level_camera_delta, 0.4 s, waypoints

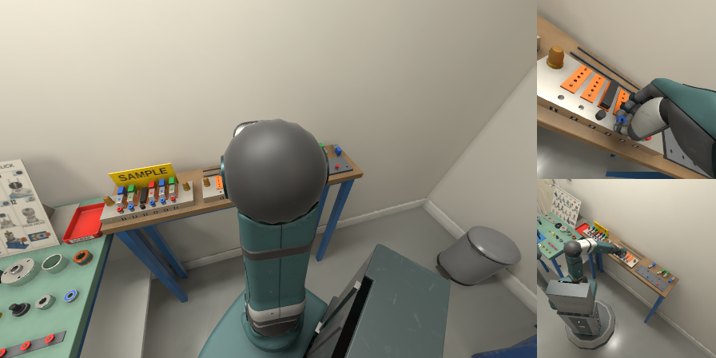R -80 543 549, -6 100 1, -9 -2 100, 7, tips 16 34 124, 24 57 126, 7 56 125. Base. Head -53 44. Camera 600, 0 69 72, 100 0 0

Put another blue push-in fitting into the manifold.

R500503500500500500493t500507498i499495499m500496498 B500500500
